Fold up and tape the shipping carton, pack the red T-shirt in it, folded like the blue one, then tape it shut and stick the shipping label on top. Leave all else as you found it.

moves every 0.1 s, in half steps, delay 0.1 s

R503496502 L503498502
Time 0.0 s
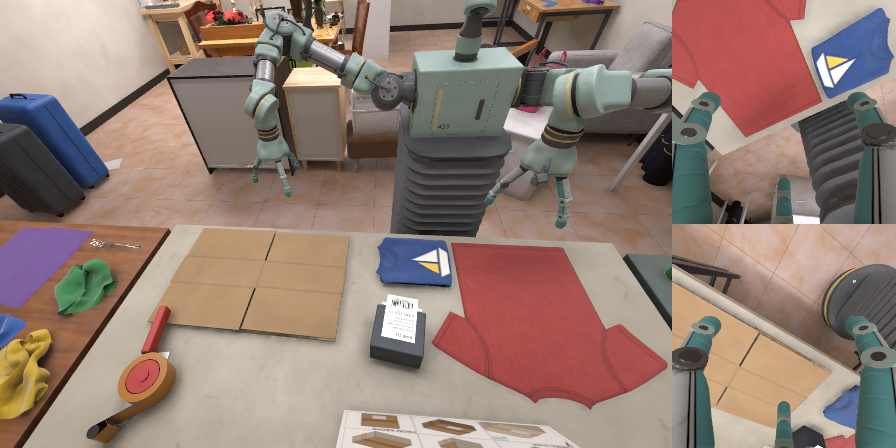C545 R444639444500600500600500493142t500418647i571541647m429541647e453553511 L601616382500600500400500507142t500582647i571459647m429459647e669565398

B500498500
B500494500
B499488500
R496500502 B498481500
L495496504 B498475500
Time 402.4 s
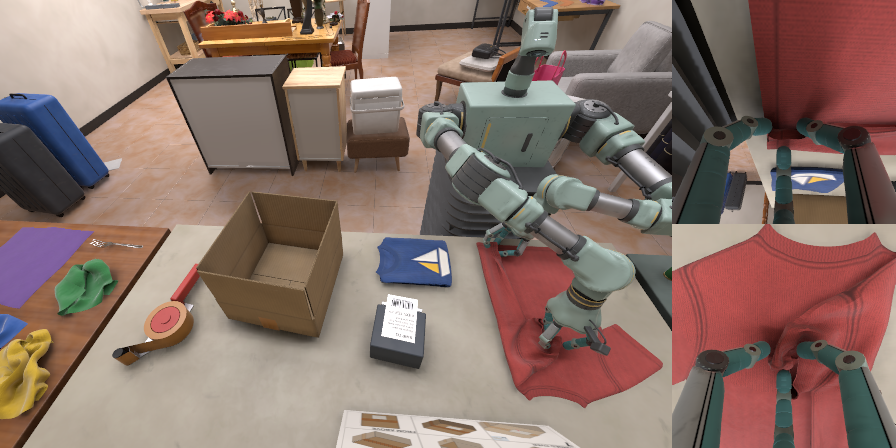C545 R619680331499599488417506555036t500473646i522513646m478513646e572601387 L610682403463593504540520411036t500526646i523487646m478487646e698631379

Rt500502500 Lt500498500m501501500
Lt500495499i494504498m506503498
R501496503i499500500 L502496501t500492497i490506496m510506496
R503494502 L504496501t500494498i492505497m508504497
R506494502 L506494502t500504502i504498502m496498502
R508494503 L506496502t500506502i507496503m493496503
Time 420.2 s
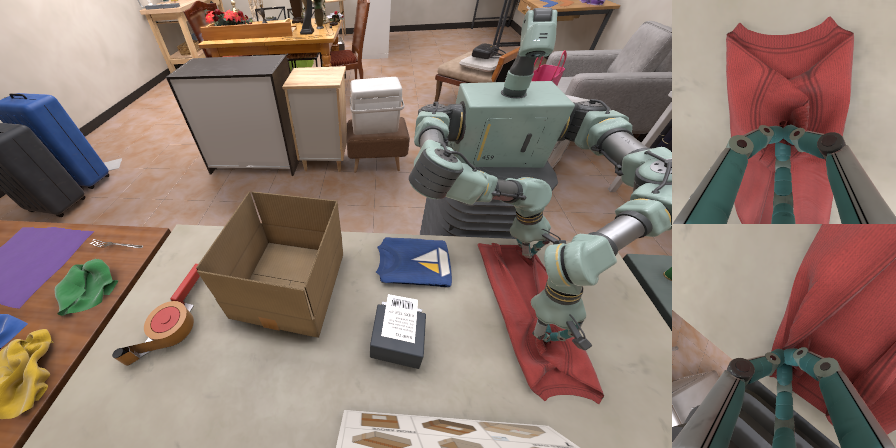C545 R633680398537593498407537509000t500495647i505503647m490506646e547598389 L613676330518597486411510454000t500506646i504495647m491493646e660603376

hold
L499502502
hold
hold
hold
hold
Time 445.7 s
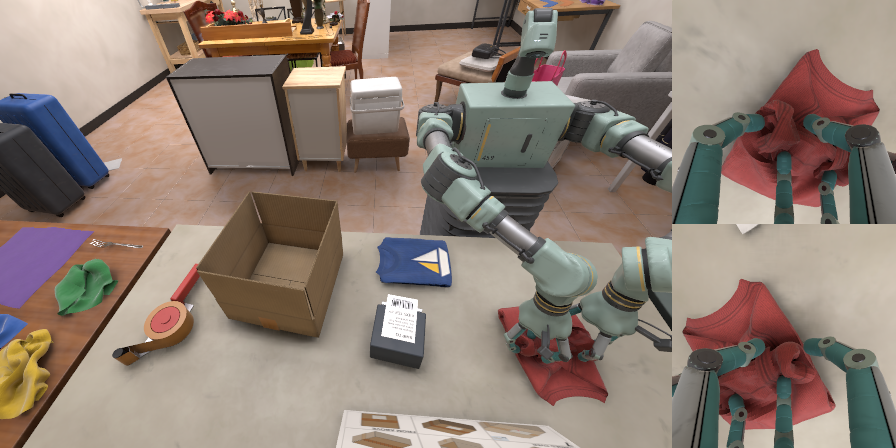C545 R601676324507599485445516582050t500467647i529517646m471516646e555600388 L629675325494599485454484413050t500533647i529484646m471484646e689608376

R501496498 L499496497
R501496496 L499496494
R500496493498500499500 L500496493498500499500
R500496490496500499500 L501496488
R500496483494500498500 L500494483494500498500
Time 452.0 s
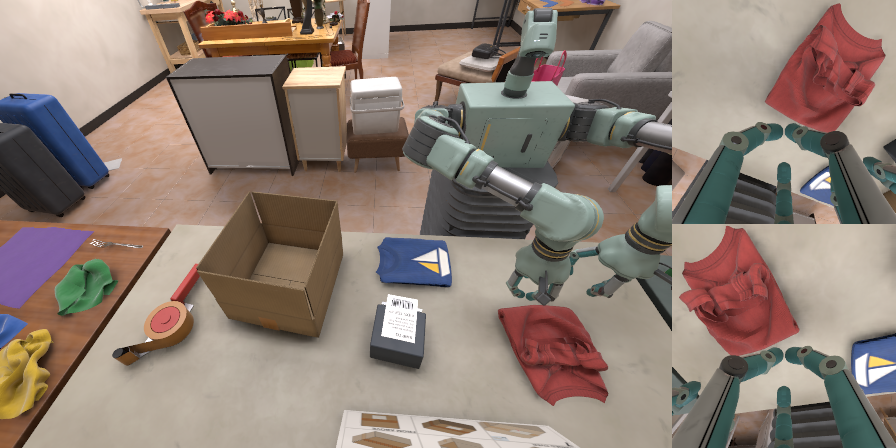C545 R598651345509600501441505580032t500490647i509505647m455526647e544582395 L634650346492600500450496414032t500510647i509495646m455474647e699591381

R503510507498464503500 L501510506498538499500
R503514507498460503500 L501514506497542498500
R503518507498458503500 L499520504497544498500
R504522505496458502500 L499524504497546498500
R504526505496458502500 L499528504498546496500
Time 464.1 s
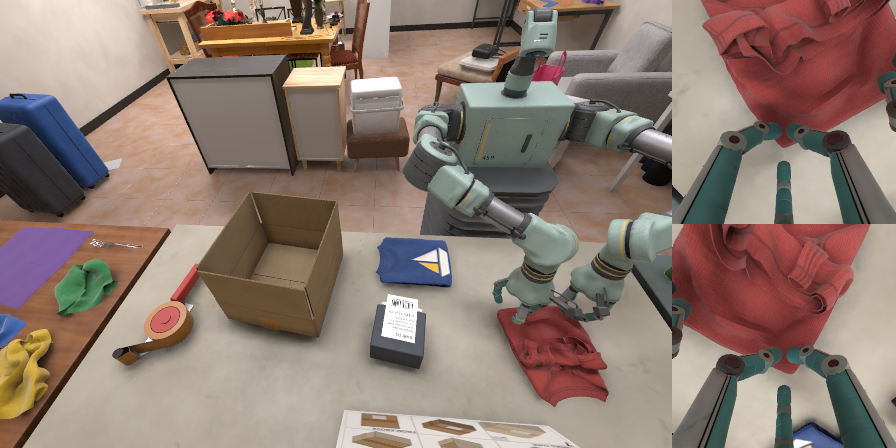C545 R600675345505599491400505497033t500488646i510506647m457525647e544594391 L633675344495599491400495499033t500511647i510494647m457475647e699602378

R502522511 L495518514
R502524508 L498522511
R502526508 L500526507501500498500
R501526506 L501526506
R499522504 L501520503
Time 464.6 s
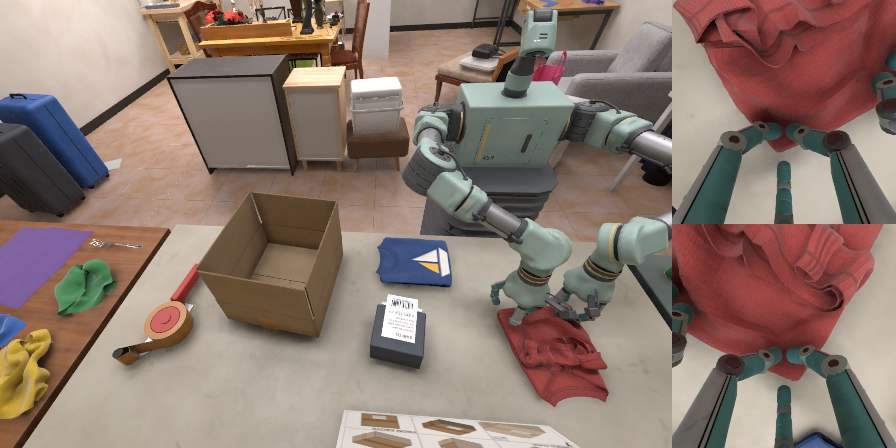C545 R601680346505599491400505497033t500488646i510506647m457525647e544598390 L632680346495600491400495499033t500511647i510494647m457475647e698605378

R498516503 L501516503
hold
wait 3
R499502502 L499502502
hold
hold
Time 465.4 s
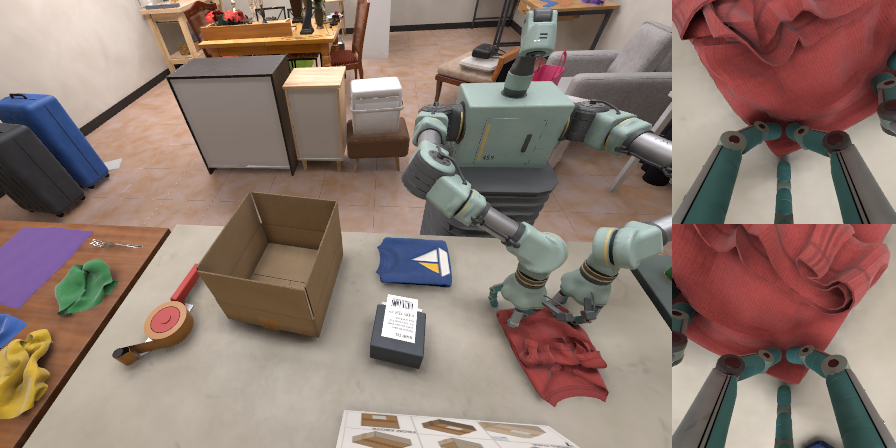C545 R601682346505599491400505497033t500488646i510505646m457525647e544599390 L632682346495600491400495499033t500511647i510494646m457475647e698606378

R501502503
L499502502
hold
R499502502
L502502501
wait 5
Rt500503501i498499501m503498500 Lt500497500i498502500m503502499
Rt500504501i496498501m504498500 Lt500495500i496502500m504502499
Rt500505500m504497500 Lm504503500
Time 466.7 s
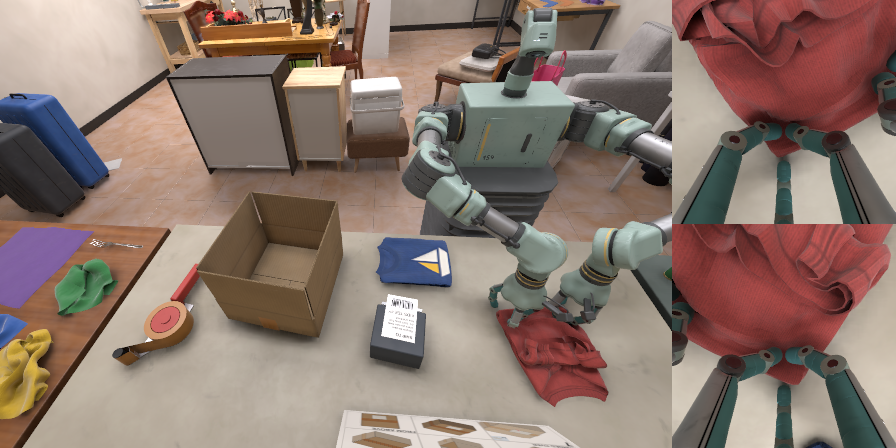C545 R601682346505599491400505497030t500490647i509505647m458525647e544599390 L632682346495599491400495499030t500510647i509495646m458476647e698607378

Rt500506500i495497500m504497500 Lt500495500i496502500m504503500
Rt500506499i494497499m504497499 L501502503t500494500i496503500m504503500
Rt500506499i494497499m505498499 Li496503500m504502500
Rt500506499i494497499m505498500 L501502503t500499499i495503500m504502500
R499502504 Li494504499m504502500
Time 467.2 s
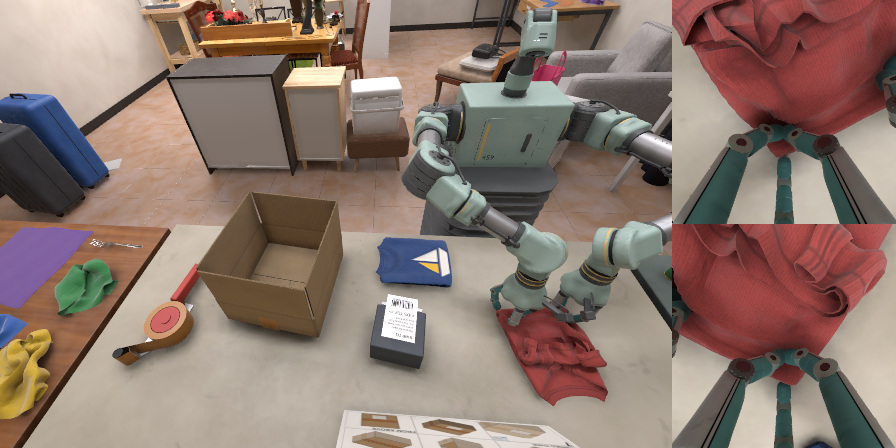C545 R601682346505599491400505497019t500495648i506504648m464521646e544599390 L632682346495599491400495499020t500505648i506496648m464479646e698606377

Rm504498500 Lm504502500
Rm504497500 L501502503m504502500
Rm504497500 Li497502498m504502500
Rm504497500 Lm504502500
R498502503m504498500 Lm504502500
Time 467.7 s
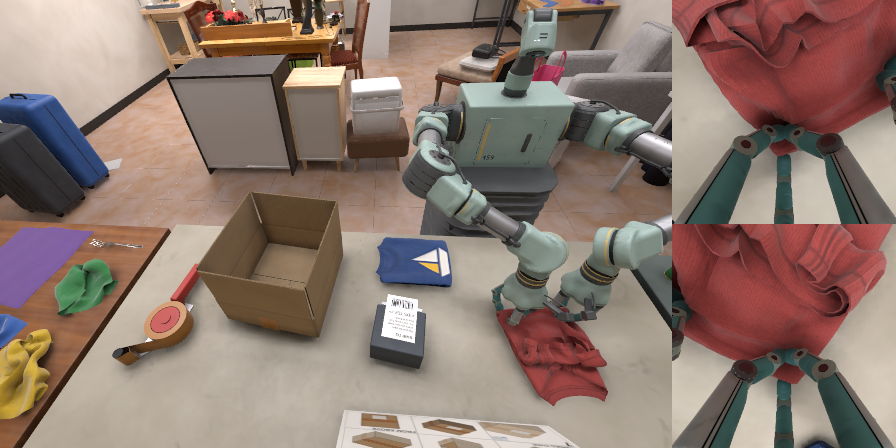C545 R601682346505599491400505497015t500495649i506505649m470517647e544599390 L632682346495599491400495499016t500507648i504497648m469482647e698606378

Rm504498500 Lm504502500
Rm504498500 Lm504503500
Rm504497500 Lm504503500
Rm504497500 Lm505503500
Rm504497500 Lm505502500
Rm505498500 Lm505502500
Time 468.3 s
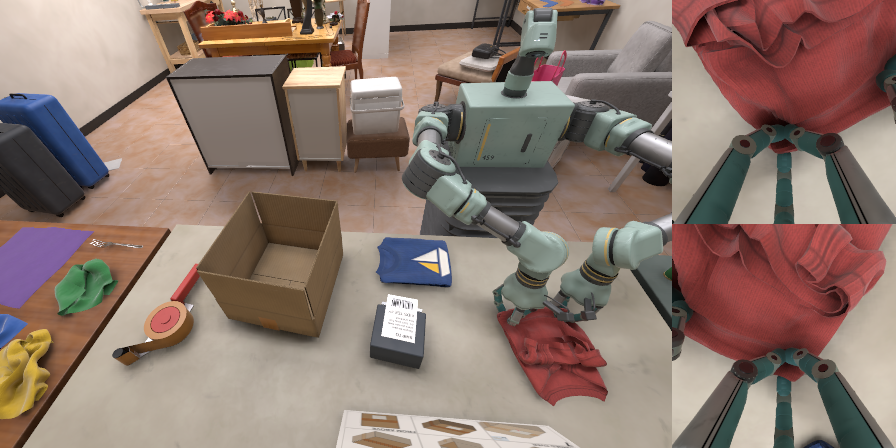C545 R601682346505599491400505497011t500495649i506505649m475514647e544599390 L632682346495599491400495499012t500507647i504497648m474485647e698606378

Rm505498500 Lm505503500
Rm505497500 Lm505503500
Rm505497500 Lm505503500
Rm505497499 Lm505503499
Rm506497499 Lm506503499
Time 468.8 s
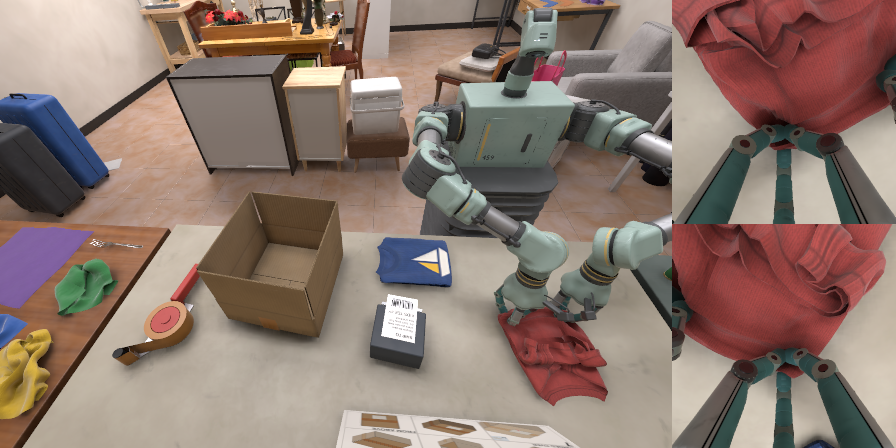C545 R601682346505599491400505497008t500495649i506505650m480511647e544599390 L632682346495599491400495499008t500507648i504497648m479488647e698606377

Rm506497499 Lm506503499
hold
Rm506497499 Lm506503499
Rm506497499 Lm506503499
Rm507497499 Lm506504499
Rt500512493i486491491m511494494 Lt500497499i496502498m503502499
Rt500522487i473484480m523487485 Lt500486492i482510488m517509490
Rt500531478i463478466m533482474 Lt500477485i471517476m528516480
Rt500531477i463477464m533481473 Lt500472480i465520466m534519473
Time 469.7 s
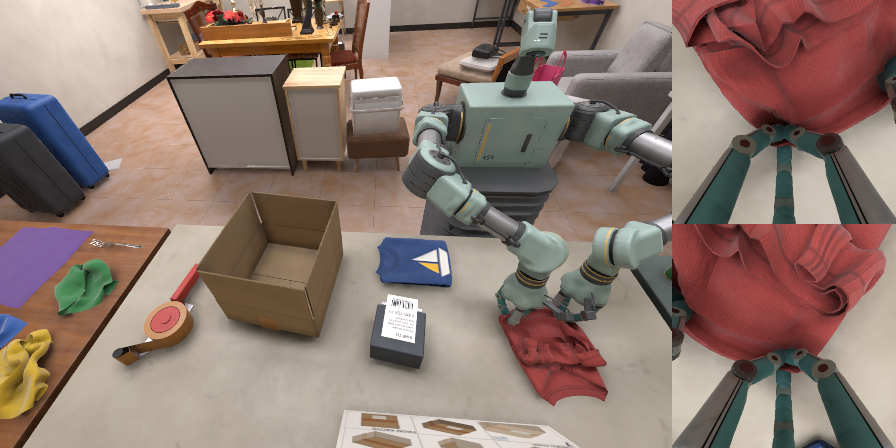C545 R601682346505599491400505497002t500496648i505504649m485508647e544599390 L632682346495599491400495499003t500507647i504497648m485492647e698606378

Lm532518474
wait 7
L501500503
R499500502 L501498503
R499496502 L500494500
R499492502 L500492500
R500486500 L499486497
R499482497 L499482497
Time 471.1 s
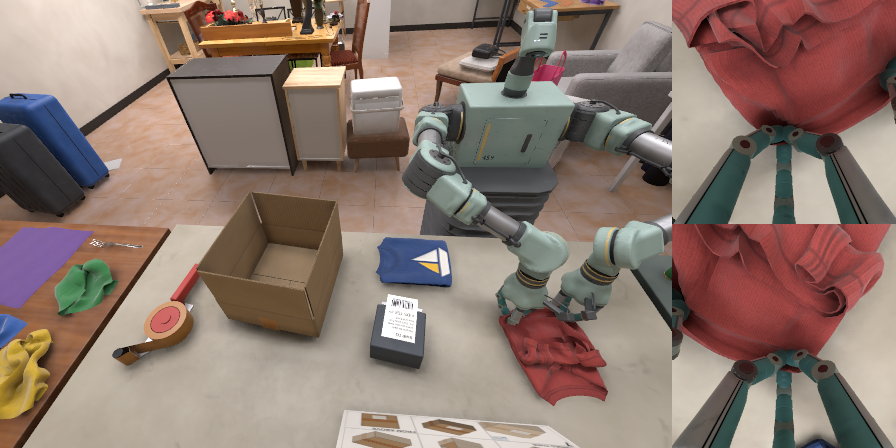C545 R601681346505599491400505497001t500497648i504505649m486508646e544598390 L632681346495600491400495499001t500505646i504497648m487492646e698606378

R501476496 L501476496
R501472496 L501474496
R501468496 L501470496m531518475
R500466493 L500466493
R500462490 L498460492
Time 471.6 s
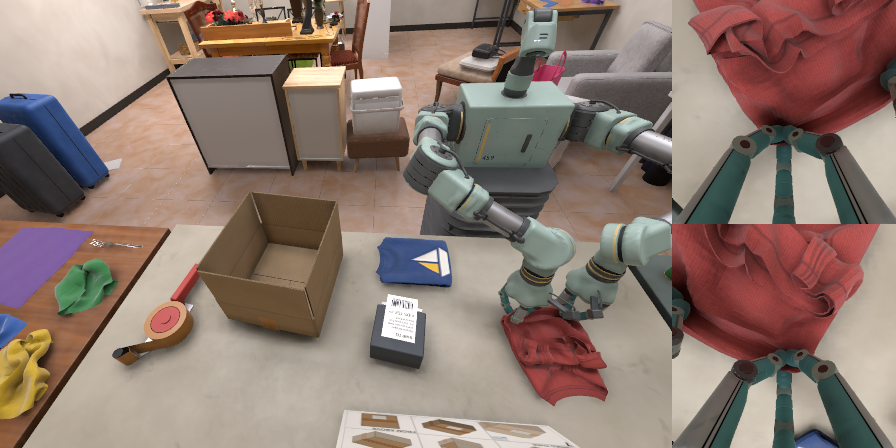C545 R601676345505599491400505497001t500497648i504505649m486508646e545596391 L632677344495600491400495499001t500505646i504497648m487492646e698603378

R499458487 L498458489
R500454486 L499454487
R500452486 L498452484
R500450483 L500452483
R500450483 L498450482
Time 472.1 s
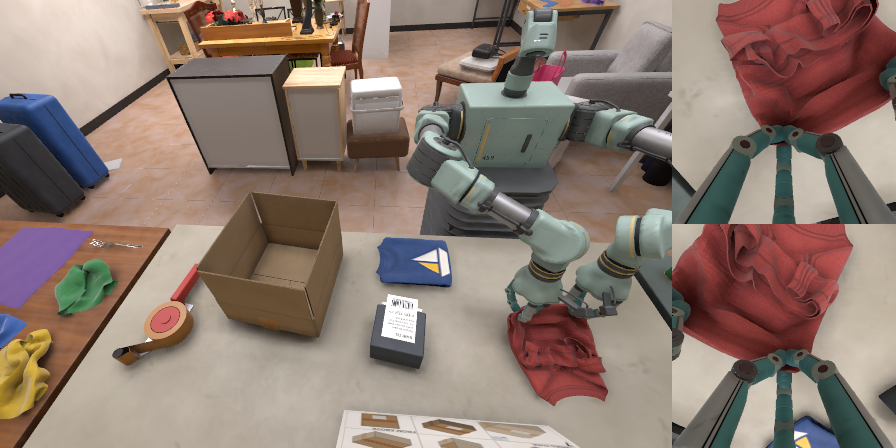C545 R601668341505599491400505497001t500497648i504505649m486508646e546592391 L632668341495600491400495499001t500505646i504497648m487492646e697598378

R498450482 L498450482
R500450483 L500450483
R498450484 L500450486
R500450490 L501452488
R499450494 L500452493
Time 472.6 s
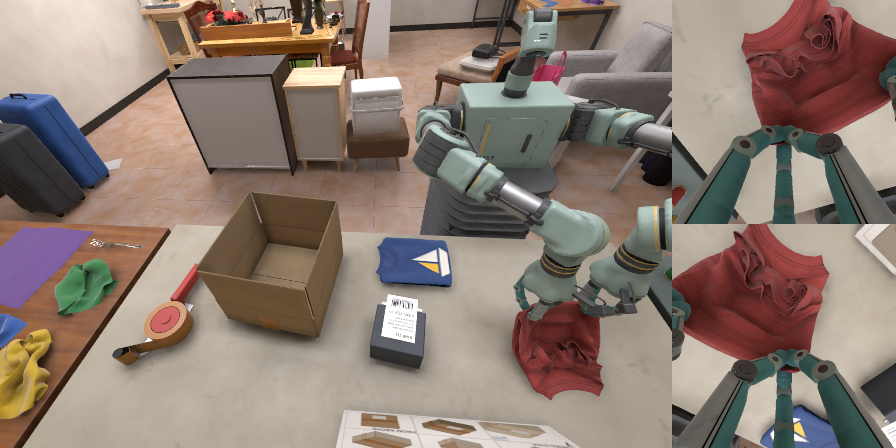C545 R601657337505599491400505497001t500497648i504505649m486508646e549587392 L632658337495600491400495499001t500505646i504497648m487492646e695593379

R498452499 L499452497
R499450502 L499450502
R497450505500502500500 L498450503
R497452508 L498452506500502500500
R498452511 L497452508
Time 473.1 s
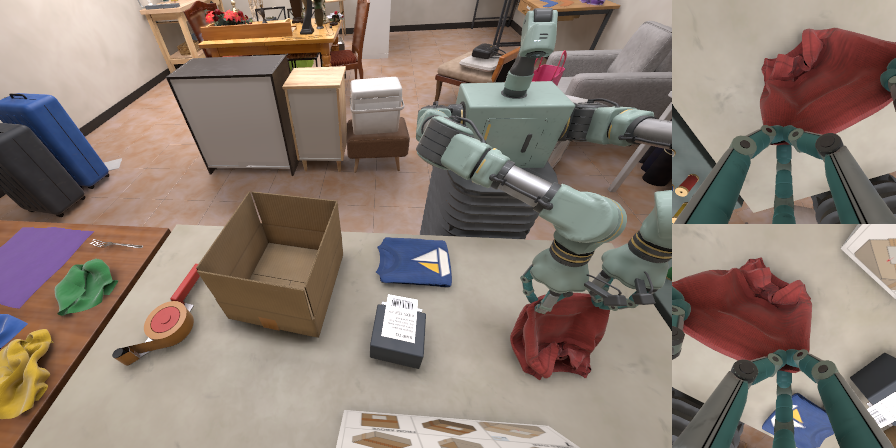C545 R600647336505599491400505498001t500497648i504505649m486508646e551582394 L632648336495600491400495499001t500505646i504497648m487492646e694587381

R497452512500502500500 L497454508
R495452514 L496452509500502500500
R494452513500504500500 L495454511
R493454514 L495452511500502500500
R493454514 L495454511500502500500
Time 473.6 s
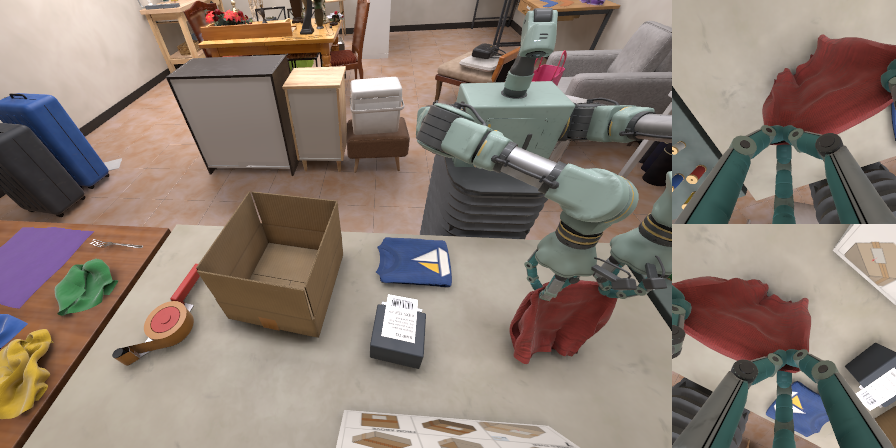C545 R600638338505599491400505500001t500497648i504505649m486508646e550576396 L631638337495600491400495500001t500505646i504497648m487492646e693581382

R494456515500502500500 L495454511
R494458515 L494456513500502500500
R495460518500502500500 L494458513500502500500
R494460520500504500500 L493458514500504500500
R494460520 L494458515
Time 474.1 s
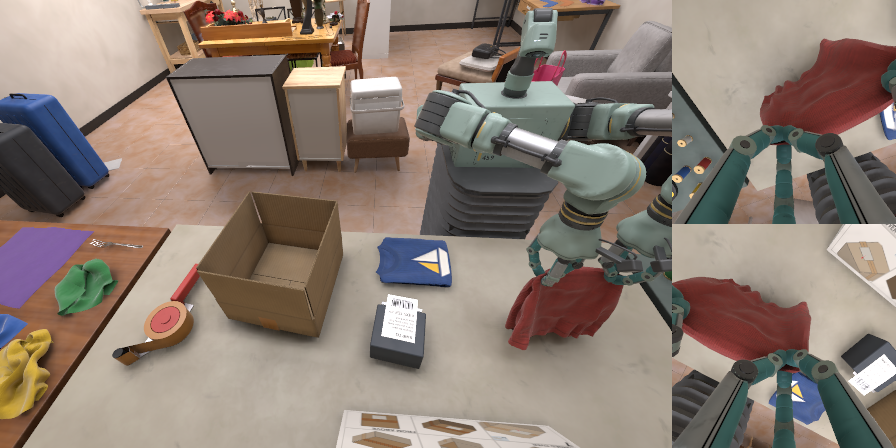C545 R598628342505599491400505501001t500497648i504505649m486508646e549570400 L630628340495600492400495502001t500505646i504497648m487492646e691575385

R493460522500504500500 L495458518498504499500
R491460523 L494458520
R491462523 L491462523500504500500
R491464523500502500500 L491464523
R491468523 L493468522
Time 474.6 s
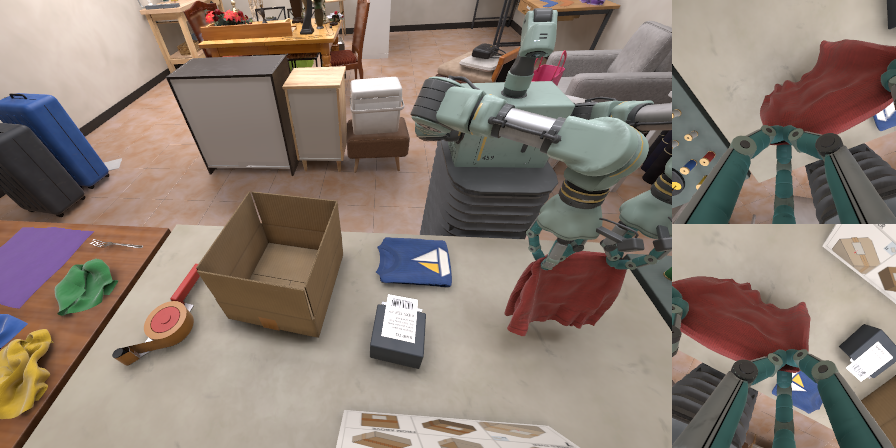C545 R597621345505599491400505503001t500497648i504505649m486508646e547566403 L628621343495599491400495505001t500505646i504497648m487493646e690570387

R494472523500504500500 L494472520500502500500
R494474520 L492474519
R494478520 L493478517500502500500
R495480518 L494480515
R496482517500502500500 L495482514500502500500
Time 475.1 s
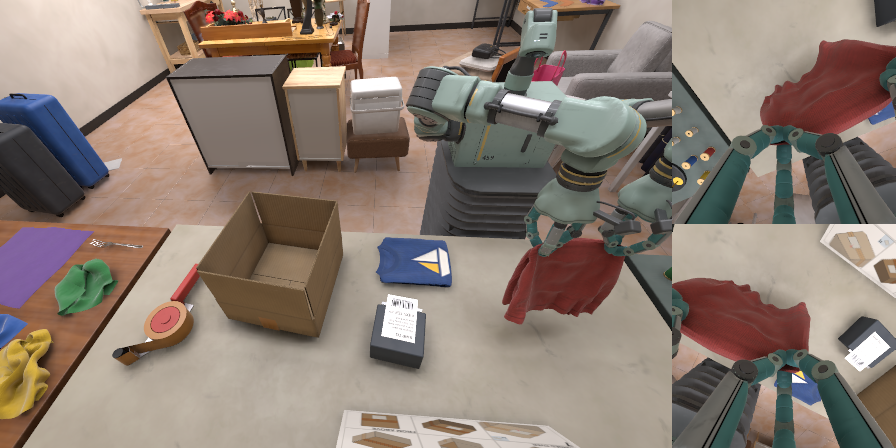C545 R595615350505599491400505505001t500497648i504505649m486508646e545562406 L627615347495599491400495506001t500505646i504497648m487493646e689567389

R495486514 L495484514
R497488512 L497488512
hold
R498494506 L498494506
R499496504
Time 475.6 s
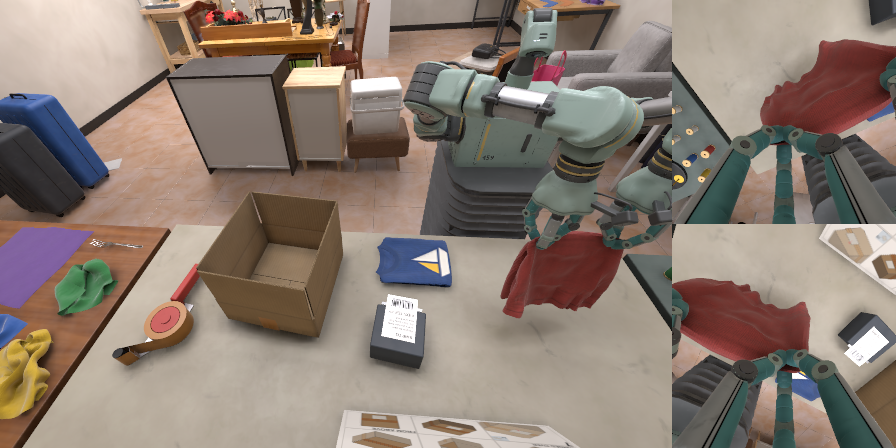C545 R595613351505599491400505506001t500497648i504505649m486509646e544560408 L626613348494599491400495507001t500505646i504497648m487493646e689565390

R499496504
hold
hold
hold
hold
hold
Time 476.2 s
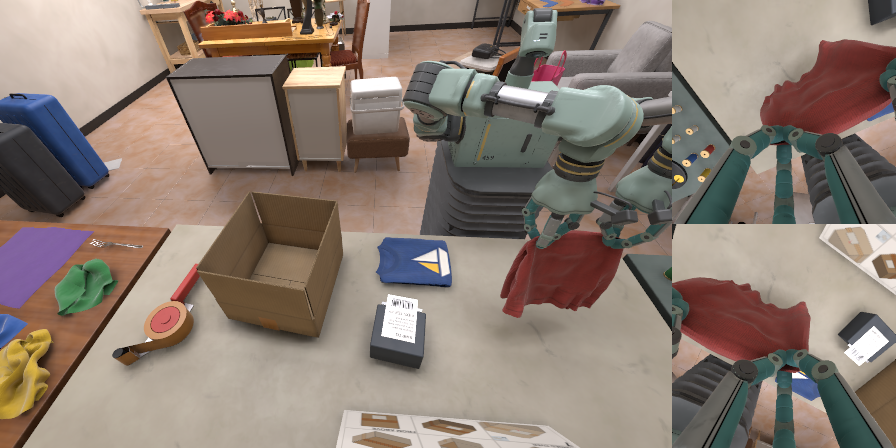C545 R595613352505599491400505506001t500497648i504505649m486509646e544560408 L626613349494599491400495507001t500505646i504497648m487493646e689565390

hold
hold
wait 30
R501494503 L501494503
R501488503e505492496 L501486503e495494497
R501476503e505480496 L501476503e495482497
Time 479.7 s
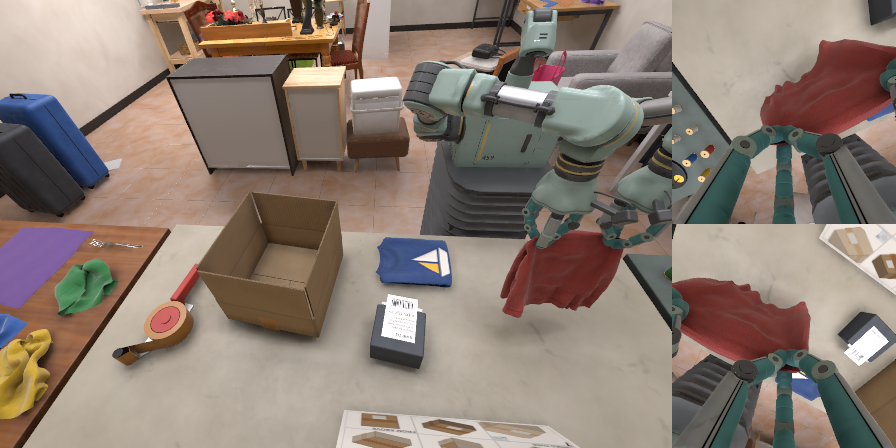C545 R595613351505599491400505506001t500497648i504505649m486508646e544560408 L626613348494599492400495507001t500505646i504497648m487493646e689565390

R501462503e505466496 L501462503e495468497
R501450503e505458496 L501452503e495458497
R501440503e507450497 L501440503e493450500
R501436503e507448497 L499434504e491446499
R499440504e505448496 L499438504e494448498
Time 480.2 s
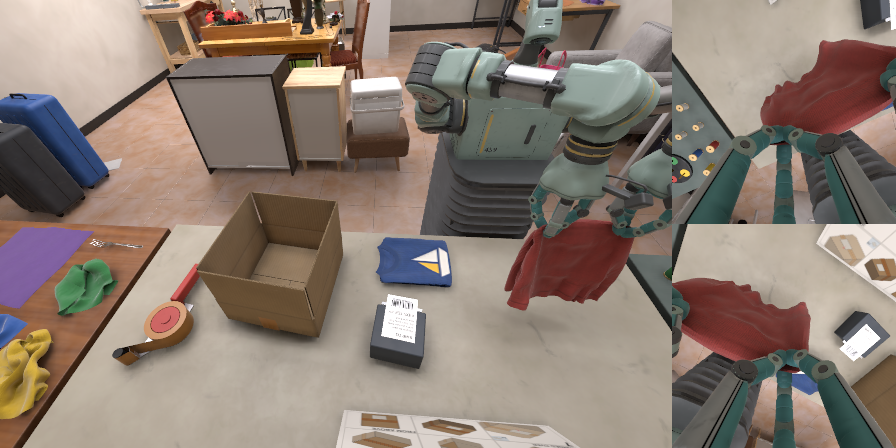C545 R595602351505599491400505506001t500497648i504505649m486508646e544550408 L626603348494599491400495507001t500505646i504497648m487493646e689555390

R499440504e505450496 L501440503e494448498
R501446503e503452495 L501446503e495452497
R499446502e505452493 L501446503e495452497
R501446503e505452493 L501446503e495450497
R501444503e503450495 L501444503e495450497
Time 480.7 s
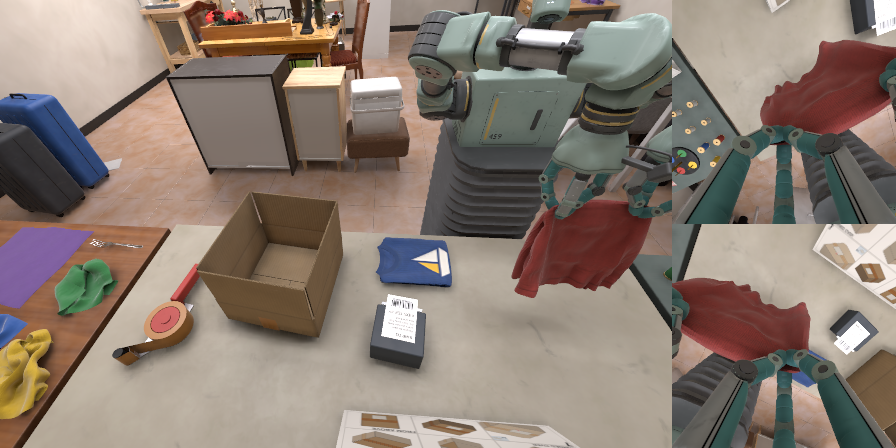C545 R595592351505599491400505506001t500497648i504505649m486508646e544540408 L626592348494599492400495507001t500505646i504497648m487493646e689546390

R501444503e503450495 L501444503e495448497
R501444503e503450495 L501442503e495448497
R501444503e503450495 L501444503e495448497
R499442504e505450496 L501442503e495448497
R499444504e505450496 L501444503e495450497
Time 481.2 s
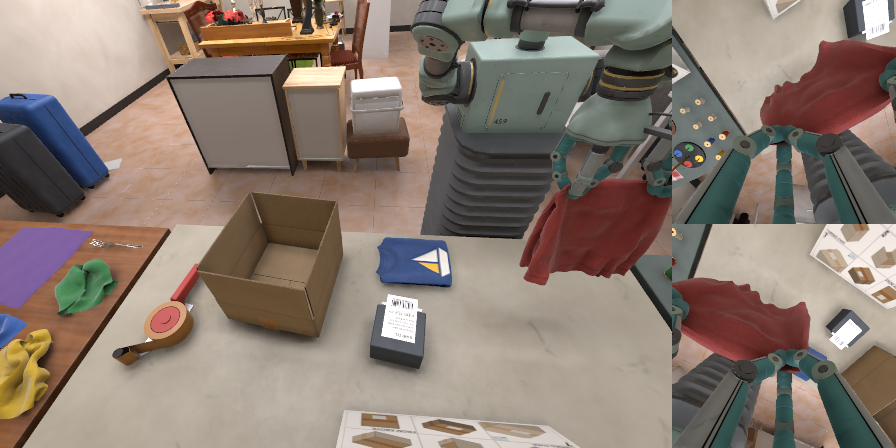C545 R595579351505599491400505506001t500497648i504505649m486508646e544526408 L626579348494599491400495507001t500505646i504497648m487493646e689532391

R499444504e505452496 L499444504e495452497
R501448503e505454493 L499448504e495452497
R501446503e505454493 L499448504e495452497
R501448503e505454493 L501448503e495452497
R501454503e502456494 L501452503e496456495
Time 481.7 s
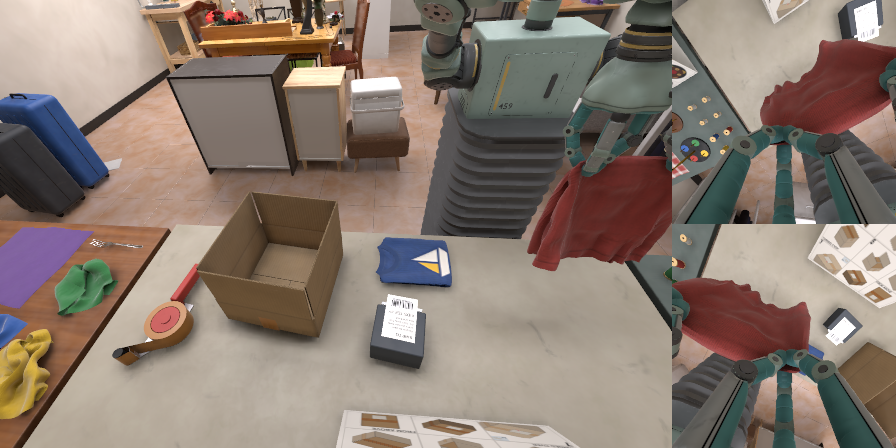C545 R595569351505599491400505506001t500497648i504505649m486508646e544517408 L626569348494599491400495507001t500505646i504497648m487493646e689523391

R501464503e498462492 L501462503e498464492
R499478504 Le498478492
L501490503
hold
R499496502
